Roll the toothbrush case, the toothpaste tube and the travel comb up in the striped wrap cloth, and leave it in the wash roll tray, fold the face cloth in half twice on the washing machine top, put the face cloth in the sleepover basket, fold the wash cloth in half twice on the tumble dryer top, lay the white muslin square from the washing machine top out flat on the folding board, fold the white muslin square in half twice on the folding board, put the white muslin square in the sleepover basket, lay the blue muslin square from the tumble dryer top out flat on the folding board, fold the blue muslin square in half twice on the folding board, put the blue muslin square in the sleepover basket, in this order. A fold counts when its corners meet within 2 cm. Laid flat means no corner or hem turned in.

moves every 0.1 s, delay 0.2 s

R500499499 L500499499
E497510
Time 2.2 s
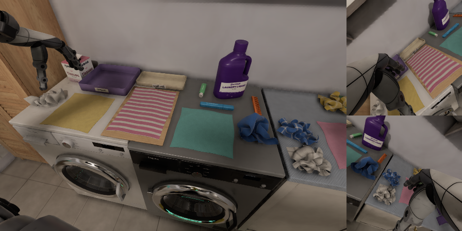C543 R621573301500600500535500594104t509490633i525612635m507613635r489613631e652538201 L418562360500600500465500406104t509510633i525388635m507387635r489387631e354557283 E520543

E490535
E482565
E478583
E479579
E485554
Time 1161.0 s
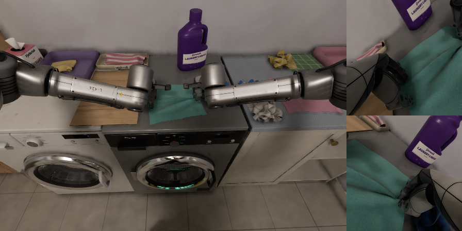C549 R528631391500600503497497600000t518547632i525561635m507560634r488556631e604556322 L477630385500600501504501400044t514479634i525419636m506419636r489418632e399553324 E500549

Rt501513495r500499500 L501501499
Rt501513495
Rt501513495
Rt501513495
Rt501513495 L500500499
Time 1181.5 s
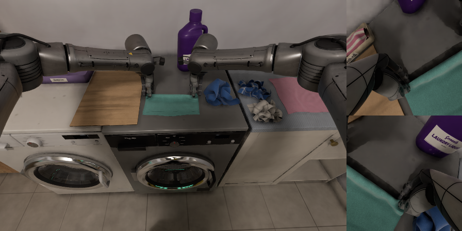C549 R524629395500592461500539592000t518547633i525561636m506559634r488557631e586549329 L472630395500592461500461408000t518453633i525438635m506440635r489442631e411548329 E500549

R500497501503500501500t499497500i500502500m500501500r500502500 L500497500503500500500t499504500i500498500m500499500r500498500
R500496500503500500500t499496500i500505500m500505500r500505500 L500497499503500500500t499504500i500496500m500496500r500496500
R500495500503500500500t500501500i500500499m501500500r500501500 L500496499503500500500t500500499i500499500m500500499r500499500
R500494500503500500500t500497500i500503500m500503500r500503500 L500495500503500500500t500503500i500497500m500496500r500497500
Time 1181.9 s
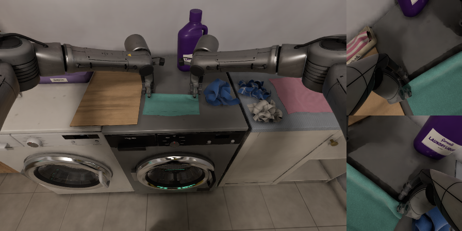C549 R525629396500594465500535594012t516536635i525564636m506564635r488565631e588549329 L472629396500594465500465406013t516464635i525435635m506435636r489434631e410548329 E500549

R500494499503500500500t500499500i500501500m500501500r500501500 L500493500503500500500t500501500i500499500m500498500r500499500
R500492499504500500500t499495500i500505500m500505500r500504500 L500491500504500500500t499505500i500496500m500495500r500495500
R501488499505500500500t500499500i500501500m500501500r500501500 L499488499505500500500t500502500i500498500m500499500r500498500
R502482499507500500500t499496500i500504500m500503500r501504500 L499482499507500500500t499504500i500495500m500496500r500496500e493490497
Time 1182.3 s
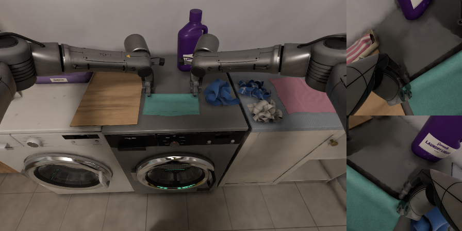C549 R525627397500595470500530595016t516535634i525567635m506567635r488567631e590548328 L472627397500595469500469405018t516466634i525433635m506432635r489432631e408547328 E500549

R502479499508500500500t499494500i500506500m500506500r501506500e508491497 L499478499508500500500t499506500i500493500m500494500r500494500
R501485499t499491500i500509500m500509500r500509500 L499484499506500500500t499508500i500492500m500492500r500492500
R500493499502500500500i500507500m500508500r500507500 L499494499m500494500
R499500499m500504500
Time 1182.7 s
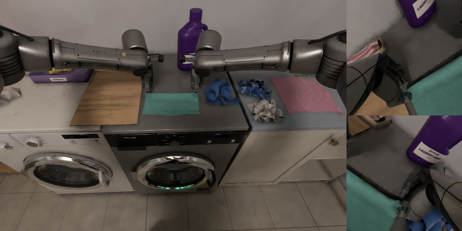C549 R525620397500598479500521598025t515530635i525571635m506571635r489572631e594544327 L472620397500598478500478402028t515471634i525427635m507427635r489427632e405542327 E500549

hold
R500499498500498500500 L500499498500501500500
R501497491502493501500t500499500 L500497497501507500500
R501495485503487501500 L499495496503513499500t500501500i500499500r500499500
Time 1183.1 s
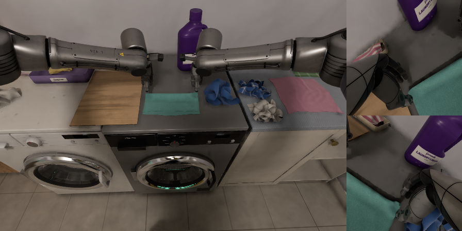C549 R525619397500598480500520598039t514524635i525578635m507579635r489579631e594544326 L472619398500598480500480402039t514477634i525422635m507421635r489421632e404542326 E500549

R502495482504485501500i500501500r500501500 L499495496504515498500
R501495482504484501500 L498495496504516498500
R501496483503484501500 L498496496504516499500
R502496483503483502500t500499500m500501500 L498495496504516499500m500499500
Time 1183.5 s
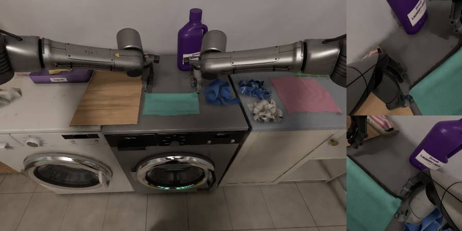C549 R525617393502599485485516598040t514523634i525579635m507579635r489579631e600543324 L472618397498599484484484403040t514477634i525421635m507421635r489420632e400542325 E500549

R502496483503483502500e515496491 L498495496503516498500
R502495482504484502500 L498495496503516498500e491499495
R502495482504484501500 L499495496504516498500e493498496
R502495484503485501500 L499495496504515498500e495496497
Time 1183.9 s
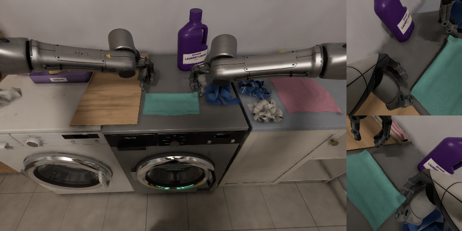C549 R526616386503600491461510592041t514522634i525579635m507579635r489580631e608542320 L471615396497599490461489408041t514478634i525421635m507421635r489420632e395541322 E500549

R501498489501491501500 L498499497502509499500e497499498
L499498499
hold
R500500499500500500500 L500500499500500500500
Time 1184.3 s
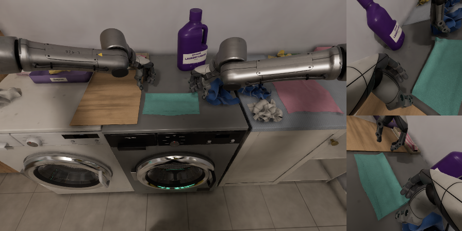C549 R526614381503600496444505582041t514522634i525579635m507579635r489580631e613540316 L470614395497600495444494418041t514478634i525421635m507420635r489420632e392540320 E500549

R500499499
R499499498500499500500 L501499498500501500500
R495500497500493501500 L505499499500507500500
R490501495501487501500 L510500500501514499500
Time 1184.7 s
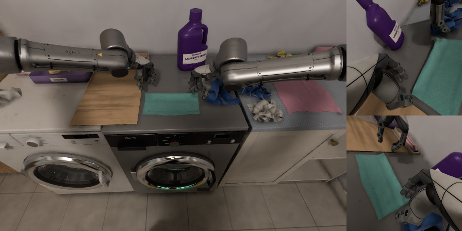C549 R526615380503600496443505582041t514522634i525579635m507579635r489580631e613540316 L470615395497600495443494418041t514478634i525421635m507420635r489420632e392540320 E500549

R487501495501484501500 L513500500501517499500
R487502494501483501500 L513500500501518499500
R487502493501482501500 L513500501501518498500
R488501493501483502500 L513500500501517498500
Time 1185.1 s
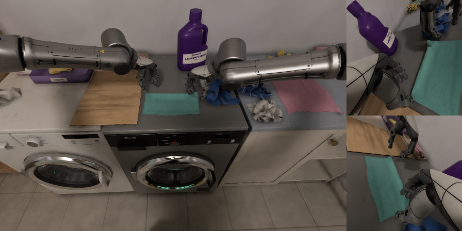C549 R523615379503600497431504572041t514522634i525579635m507579635r489580631e612540317 L474615396497600496430495428041t514478634i525421635m507420635r489420632e394540321 E500549

R487500494501483502500 L513500500501517499500
R487501494501483501500 L513500500501517499500
R487502494501483501500 L513501500501517499500
R487502495501483501500 L513501500501518499500
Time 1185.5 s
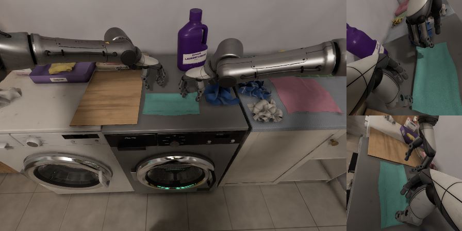C549 R517616377501600499415501552041t514522634i525579635m507579635r489580631e609538319 L479616396498600498414498448041t514478634i525421635m507420635r489420632e398542324 E500549

R482503496500483501500 L518504498501518499500
R477505498500483500500 L524506497500517500500e529515511
R474507498500483500500 L526509497500517500500e534515512
R474508499500483500500 L525509497500517500500
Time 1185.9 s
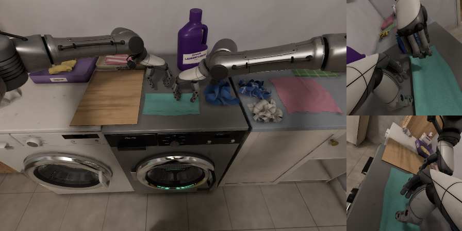C549 R511618376499600501404499529041t514522634i525579635m507579635r489580631e604538322 L486617397500600500404500472041t514478634i525421635m507420635r489420632e405547327 E500549

R477511498500486500500 L521513496500515499500
R482515498500490500500e477517509 L517516497500511500500
R491521499500494500500 L509521498500506500500
R498523499 L503524498
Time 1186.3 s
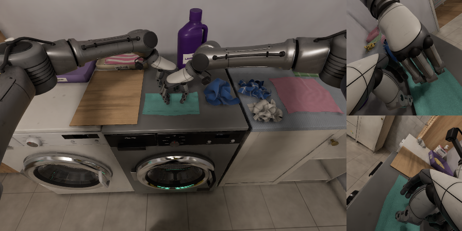C549 R500622375499600500400499506041t514522634i525579635m507579635r489580631e594545327 L496621396500600500400500497041t514478634i525421635m507420635r489420632e417553330 E500549

R501516499501500500500 L500516498
L500505498
hold
hold
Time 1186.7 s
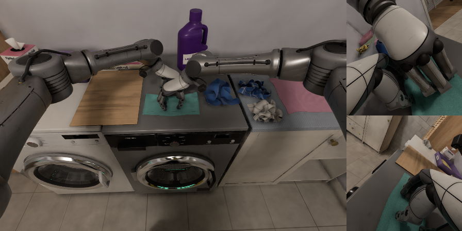C549 R498631375499600500400499501041t514522634i525579635m507580635r489580631e590551328 L499631395500600499400500502041t514478634i525421635m507420635r489420632e422560331 E500549

hold
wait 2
R499500498 L500500498
R499502498 L500502498
R500504499 L500504499
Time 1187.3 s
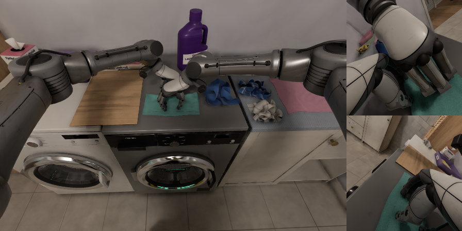C549 R498631375499600500400499501041t514522634i525579635m507580635r489580631e590551328 L499631395500600499400500502041t514478634i525421635m507420635r489420632e422560331 E500549

R500505499 L500505499
R500506499 L499505499
R501505499 L499505499
R501504499 L499504499
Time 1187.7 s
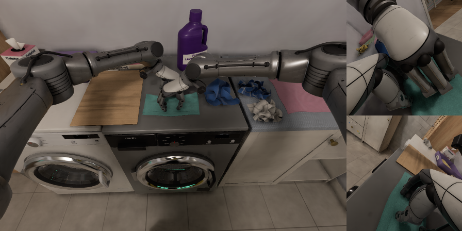C549 R498632376499600501400499501041t514522634i525579635m507579635r489580631e590552328 L499632396500600500400500502041t514478634i525421635m507421635r489420632e422561331 E500549

hold
Li500499500
Rt500500499i501501500
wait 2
Rt500501500 Li500499501
Rt500503500i500499500r500497500 Lt500501501
Rt500507500i500497500m500498500r500495500
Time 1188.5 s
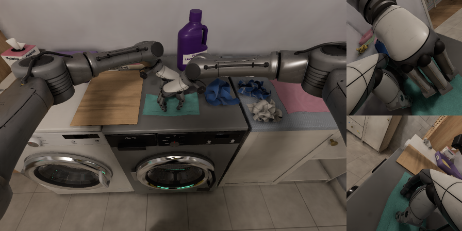C549 R498632376499600501400499501042t514521633i525579635m507579635r489580631e590553329 L499632396500600500400500502041t514478634i525421635m507421635r489420632e422561332 E500549

R501502499t500508500i499496500 L499503499
R501500499m500498500r500497500 L499500499
R501497499t500503500m500498500r500497500 L499498499t500501500
R500495499i500498500m500498500r500496500 L499495499501499499500i500499500
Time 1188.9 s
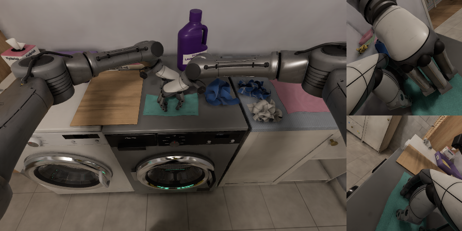C549 R498632376499600501400499501034t515527634i524576635m507578635r489575631e590553329 L499632396500600500400500502041t514478635i525421636m507421635r489420632e422561332 E500549

R500493498500501500500m500498500 L499493498
R500492497t500499500m500498500r500497500 L499493496
R500494496500500500500t499494500i501505500m500504500r500508500 L499494495i500501499
R500499499500500500500t499493500r500509500 L500499498
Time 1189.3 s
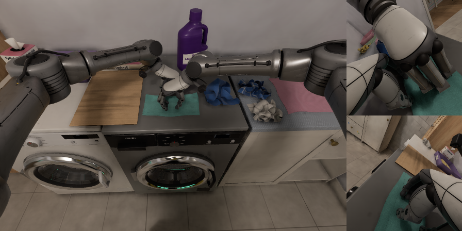C549 R498630375499600500400499502030t515529634i524574635m507575635r489571631e591551328 L499630395501600500400501501042t514479635i525420636m507421635r489420632e421560330 E500549

R500501500
hold
hold
R500499498
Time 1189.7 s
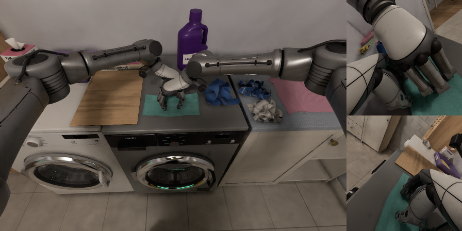C549 R498629375499600500400499502041t514522634i525579635m507579635r489579631e591551328 L499630395501600500400501501042t514479635i525421635m507421635r489420632e420560330 E500549

hold
R500501499 L500501499
R500503499 L500503499
R500505499 L500504499
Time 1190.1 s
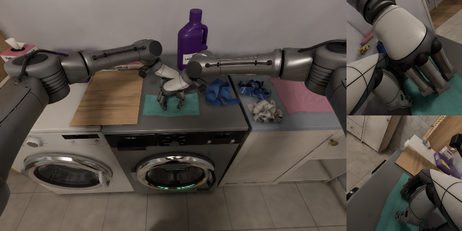C549 R498629375499600500400499502042t514522634i525579635m507579635r489580631e591551328 L499630395501600500400501501042t514479635i525421635m507421635r489420632e420560331 E500549

R500505499 L500504499
R500504498 L500505498
R500504498 L500504498
R500505499t500500501 L500505498t500499499
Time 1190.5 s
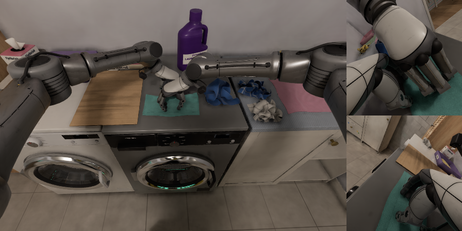C549 R498632375499600500400499502041t514522634i525579635m507579635r489580631e591552328 L499631395501600500400501501042t514479634i525421635m507421635r489420632e421561330 E500549

Ri500500501
R500504499m500501501 Li500499501
Rt500501500 Lt500500501
Ri499501500 Lt500496500i500501500m500501500r500503500
Lt500492499i500503499m500502499r500506500
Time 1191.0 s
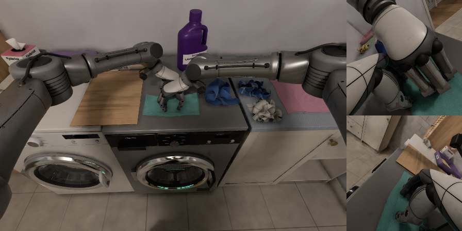C549 R498632376499600501400499502041t514521634i525578636m507579635r489580631e590553329 L499632396501600501400501501042t514479634i525421635m507421635r489420632e421562331 E500549

Ri500502500 Lt500494499i500502500m500502500
Lt500497500i500501500
Lr500502500
Rt500502500m500499500r500499500
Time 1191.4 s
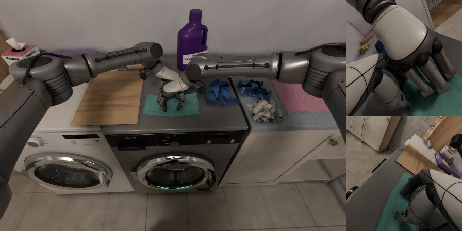C549 R498632376499600501400499502041t514522634i525579635m507579635r489580631e590553329 L499632396501600501400501501035t515475633i525423635m506423635r489426632e421562331 E500549

Rt500504500i500499500r500497500 Lr500500499
Rt501508499i500496500m500498500r500494500 L499504499t500501500i500499500r500496500
R500503499500500501500t501513497i500493499m500496499 L499504499500500499500t500499500r500498500
Rt501517496i499491498m500495498r500496500 Lt500495500i500502500m500501500r500501500
R501503498t501514497i499492498m500495499r500497500 Lt501489498i500506499m500503499r500503500
R501503498t500508499 L500504498500500499500t501483496i499509498m500505499
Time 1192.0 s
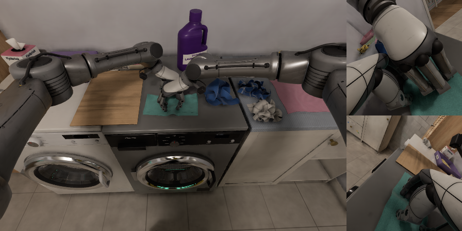C549 R498632376499600501400499502032t515528633i525576635m507577635r489574631e590553328 L499632396501600501400501501035t515475633i525423635m506423635r489424631e421562331 E500549

R501503498500500501500t499503499i500497500m500497500r500497500 L500503498t501484496i499509498m500506499r500502500
Rt499500501r500497500 Lt500490497i499506499r500503500
R501503498t498499501m500498501r500497500 L499503499500500499500t499495499i500504500m500503500r500504500
Rt498497501i500500501r500498500 Lt499500500
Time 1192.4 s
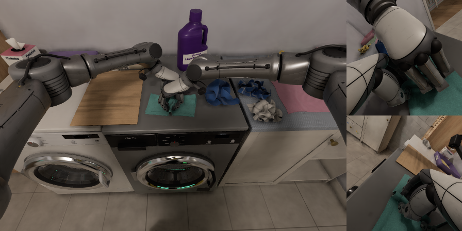C549 R498632375498600501400498502013t517541631i524568633m507571633r489571631e591554328 L499632395502600501400502501014t517459630i524431633m506428634r489427631e420562331 E500549

R501504499499500500500t498495502r500498500 Lt498503502i500500501r500503500
Rt498494502i501501501r500498500 Lt498505502i500499501m500500501
Rt498494502i501502501m500501501r500498500 Lt498506502i500498501r500502500
Lt498506502r500502500
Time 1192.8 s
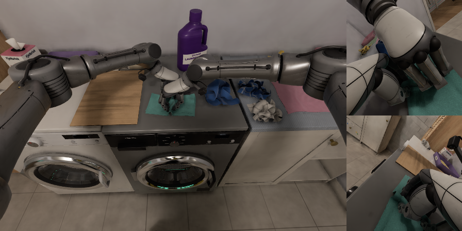C549 R498632376497600501400497502012t517540631i524567634m506569634r489568631e591554328 L499632396504600501400504501010t518458630i524433633m506431634r489432631e420563331 E500549

Rt498493502r500499500 Lt498506502i501497501
Rt499494502m500500501
R501504498500500500500t499497501i500500501m500499500 Lt499501500i500500501m500501500
Rt499499500i500499500r500499500 L499504499500500499500t499499500i500501500
R501504498500500501500t500505499i500496499m500497499 Lt500493498i499505499m500503499
Rt500510497i499493498m500496499 L499504498499500499500t500488497i499507498m500504499
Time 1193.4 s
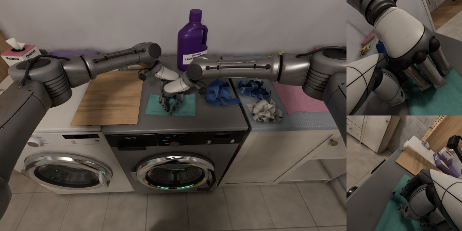C549 R498632376496600500400496502013t517539632i525567634m506569635r489566631e591554328 L499632396503600501400503501013t517461632i525432634m506431634r489434631e420563331 E500549

R501504499500500501500t500511497i499493498m500496499 L500504498499500499500t500489497i499507498m500504499r500501500
R500503499500500501500t500509497m500497499r500499500 L499503499500500499500t500492498i500505499m500503500r500502500
Rt500507498i500495499m500497500r500498500 Lt500493498i500505499m500503500r500502500
R500503498t500507498 Lt499494498r500502500
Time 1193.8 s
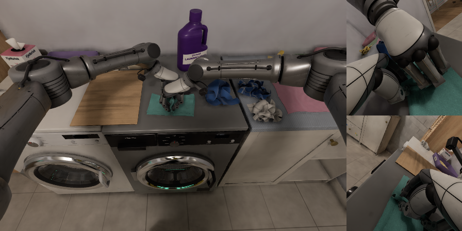C549 R498632376495600501400495502003t518545631i524562633m506565633r489565631e592555327 L499632396505600500400505501003t518455631i524437633m506435633r489435631e420563330 E500549

Rt499506498r500498500 Lt499495498r500502500
Rt499504499i499496500r500498500 Lt499497499i500504499m500502500r500502500
Rt499502500i499498500m500499500 Lt499499500i500503500m500501500
Rt499503499i500497499 Lt499498500
R501504499t500510497i499494498m500496499r500498500 Lt500491497i499507498m500503499r500501500
Rt500511496i499493498 Lt500490496i499508498m500504499
